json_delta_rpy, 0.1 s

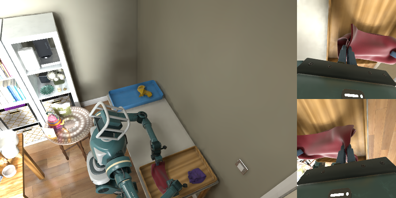R 368 -383 880, -2 24 -97, 3 -97 -24, 7. L 362 -162 878, 1 -24 -97, 4 -97 24, 5. Base. Camera -38 -810 2451, 27 62 -73, 93 -36 4

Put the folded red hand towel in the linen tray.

{"right": {"position": {"x": 0.7, "y": -0.4, "z": -5.4}, "grip": 0.04}, "left": {"position": {"x": 0.3, "y": -0.3, "z": -6.0}, "grip": 0.00}}
